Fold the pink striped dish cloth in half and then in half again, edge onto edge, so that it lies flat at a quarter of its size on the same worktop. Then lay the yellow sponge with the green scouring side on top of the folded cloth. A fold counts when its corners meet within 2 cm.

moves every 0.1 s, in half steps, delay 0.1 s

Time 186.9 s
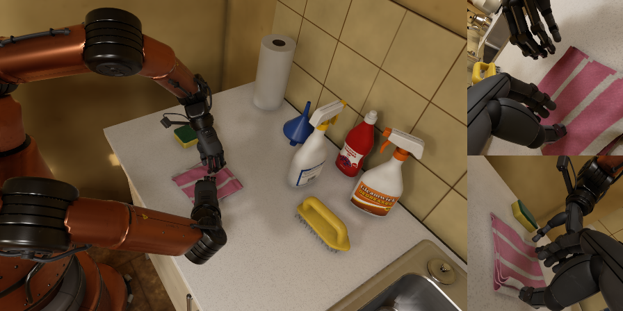C547 R496681377508586550490451587039t513513604i518565605m503565605r489566602e442607311 L497683405501600500441501580018t512476605i518446606m503446605r489446602e454583385

Lt501487496i500508497m500504499
Lt500498500i500500499m500501500
R499502502 L499502502i500497501
R498512506 L496512502m500498501
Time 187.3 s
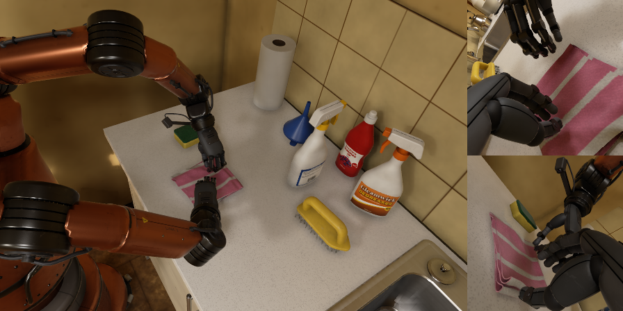C547 R496682377508586550490450586039t513513604i518565605m503565605r489566602e442608311 L497684406501600499441501581005t513468603i518452604m503450605r489447602e455583385

R495520509 L494524501
R495520509 L496526499m500499500
R496516507 L497522500
R496514507 L499516502
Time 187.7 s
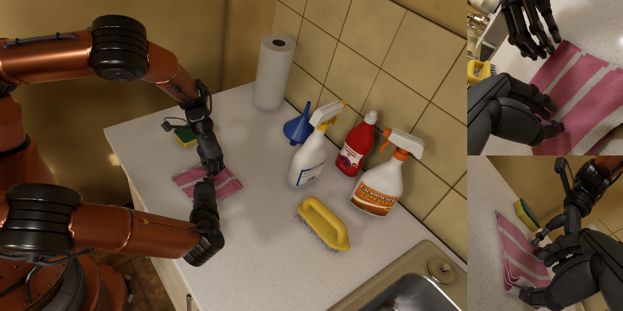C547 R496685379508586550490450586039t513513604i518565605m503565605r489566602e442611312 L496688406501600499441501581012t512473605i518448606m503448606r489447602e456586386

R494512508 L500512500
R494512508 L500506500
R495512506 L500506500
hold
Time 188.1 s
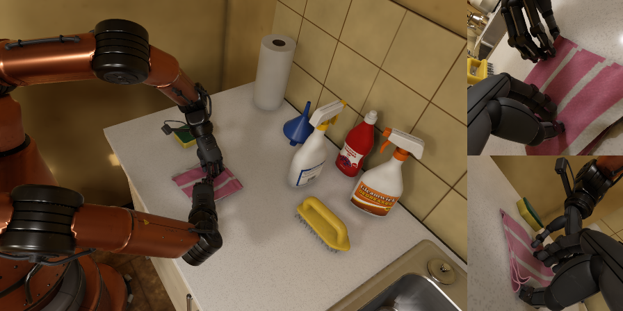C547 R495687380509586551490450586038t512514604i518565605m503565605r489566602e442613313 L496690406501600499441501581012t513473605i518448605m503448605r489447602e456588387

hold
R499508504502500501500t502496501
Li500501500
R499508502t502495501
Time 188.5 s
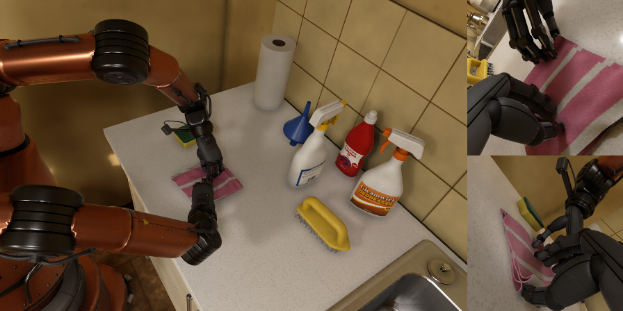C547 R495688381509586551490450586036t512516604i518565605m503565605r489566602e442613313 L496690406501600500441501581012t512473605i518449605m503448605r489447602e456588387

Rt502494501
hold
Rt503493501 L501506506
Rt503492501 L501506511
L501506514t500501500
Rt503491501 L503506515
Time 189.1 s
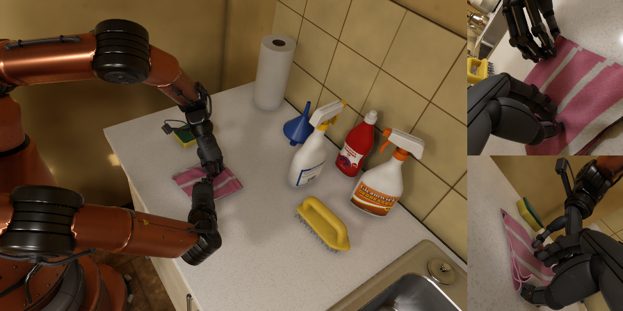C547 R495688381509586551490450586037t512516604i518565605m503565605r489566602e442613313 L496690407501600499441501581011t513472604i518449605m503448605r489447602e456588388

L503506515m501500501
Rt503490501 L501506511t499503500i500500499
Rt504490500 L499506507
hold
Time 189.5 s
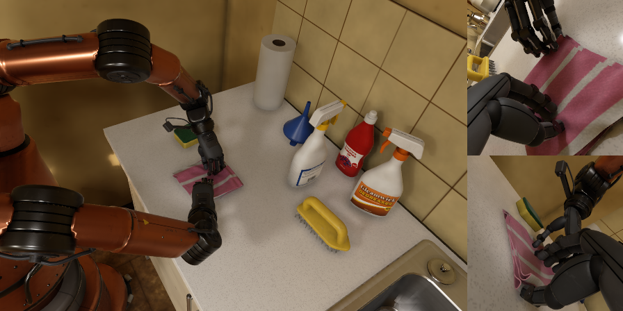C547 R495688381509586551490450586037t512515604i518565605m503565605r489566602e442613313 L497690409501600499441501581012t513473604i518449605m504448606r489447602e457589389

Rt504489500 L499506504
Lm499500500
Rt504489501 L499504504i500499501
Rt504488501 L497496503
L497486503502504501500t499511501i500490501m499490500r500492500
R498502499t504488500 L499478504499518502500t500523500i499478500m500481500r500484500e500500500
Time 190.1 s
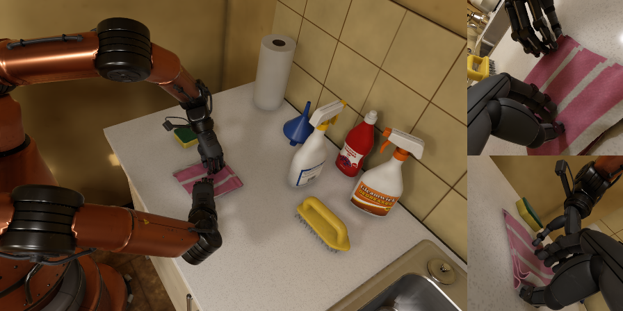C547 R495687381509586551490450586038t513515605i518565605m503565605r489566602e442613313 L496689409501600500441501581014t512474604i518447605m503448605r489447602e457588389

R498492496497502500500 L499476507497532500500t500530500i500470500m500470500r500475501
R500480487492506501500 L500472516499538502500t501527498i500472498m501474500r501476501
R499468479486512501500t501494500 L497468526499538502500t500517498m500480499r500482500
R493456468480520502500t497505500e491410470 L492470532497538500500m500490499r500489499
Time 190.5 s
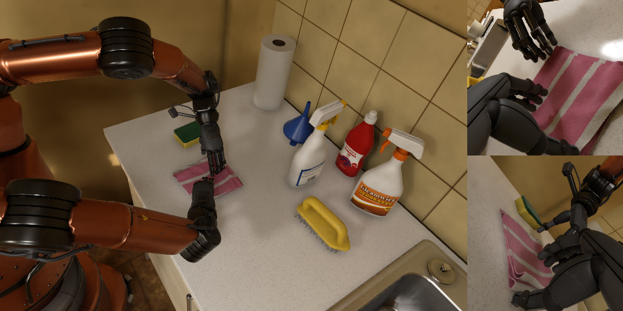C547 R495684378511589545495455589049t516504605i518565605m503565605r489566602e442604312 L496683413499600498465501594080t513507604i518412605m503415606r490418603e457588392

R485450456474524500500t497509500 L490474534498538499500r500492499
R479454447472526500500 L492476535498538499500
R478460442472526500500t499505500 L493480536499540502500
R479464441470526501500 L493484536499540502500
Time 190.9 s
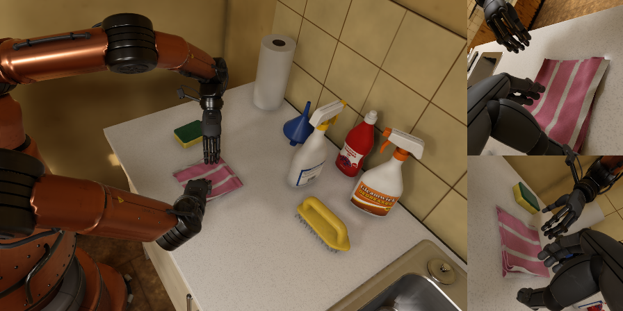C547 R491674367518595524513474596041t513512605i518565605m503565605r489566602e437582305 L494678420499600497494503600080t512510603i518411604m503410605r490410602e457591399

R479468444473524501500 L493484536497538500500
R480474455479520501500 L491486536497538500500
R484480469483514502500 L489488538499538502500
R492488485 L491490539500538500500
